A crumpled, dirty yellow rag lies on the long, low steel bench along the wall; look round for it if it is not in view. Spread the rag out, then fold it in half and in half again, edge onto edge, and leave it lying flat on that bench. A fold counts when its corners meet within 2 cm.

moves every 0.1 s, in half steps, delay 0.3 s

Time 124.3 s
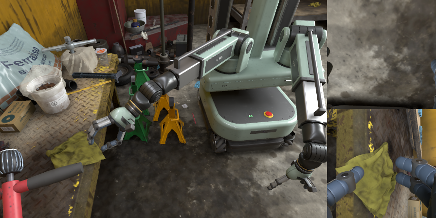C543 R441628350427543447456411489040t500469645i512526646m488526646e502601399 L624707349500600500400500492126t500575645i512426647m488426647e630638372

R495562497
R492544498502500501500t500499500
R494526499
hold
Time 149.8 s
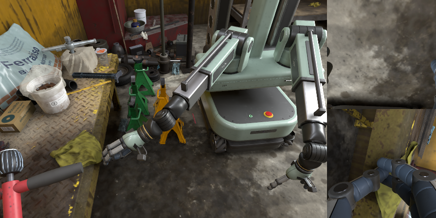C543 R443646346416541465470410469000t500501644i512503646m488504647e510618388 L624707349500600500400500492126t500575645i512426647m488426647e630638372

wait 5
R502496501521490515500
R502494501543480530500
R502492501562472545500
R501490503569470552500
R500490504574470555500
R500488504574472555500
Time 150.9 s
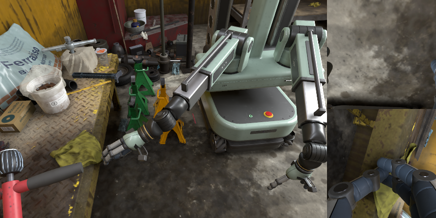C543 R443646346415538465477412459000t500501644i512503646m488504647e510619388 L624707349500600500400500492126t500575645i512426647m488426647e630638372

R499490506573476554500
R496492507569480552500
R495494509560486544500
R493496508549490535500
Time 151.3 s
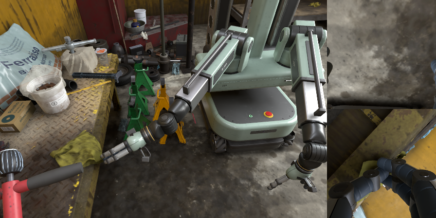C543 R443644347411527463512435425000t500501644i512503646m488504647e512623389 L624707349500600500400500492126t500575645i512426647m488426647e630638372

R491496511531494523500
R490496513
R490496513
R490498513
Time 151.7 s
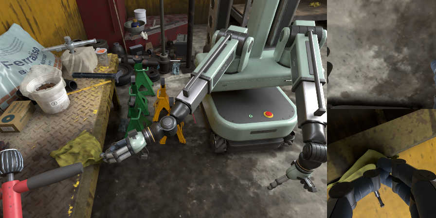C543 R442643348409516462533471410000t500501644i512503646m488504647e513627391 L624707349500600500400500492126t500575645i512426647m488426647e630638372

R491498511
R492498509
R494498506
hold
